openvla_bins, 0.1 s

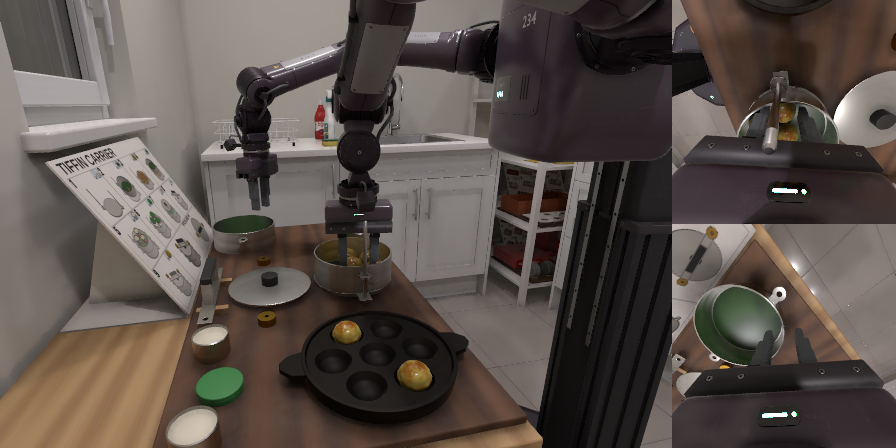R -192 -52 945, 2 95 31, 43 -29 86, 30. L 40 78 660, 2 95 31, -100 2 2, 40. Base. Camera 1115, -2 -95 -31

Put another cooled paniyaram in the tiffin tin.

128 128 128 128 128 128 70 129 121 125 128 128 128 92 128 128 128
